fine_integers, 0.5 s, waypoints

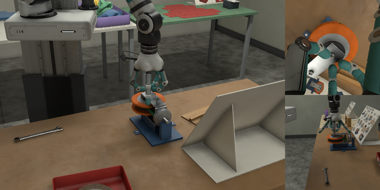R 333 438 129, 0 0 -100, -25 97 0, 24, tips 0 -20 132, 110 -35 132, 11 16 132, -11 16 132, -112 -36 130. Camera 1439 381 664, -89 3 -45, 3 100 1
33258,43781,12881,3983,-31158,-43,2363,0,-1996,13241,10988,-3548,13196,1141,1624,13213,-1126,1609,13215,-11164,-3646,13026

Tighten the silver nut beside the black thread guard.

33305,43739,11852,3985,-31161,-50,2185,0,-1796,13141,11191,-3649,12993,1090,1531,13162,-1076,1459,13166,-11165,-3647,13026
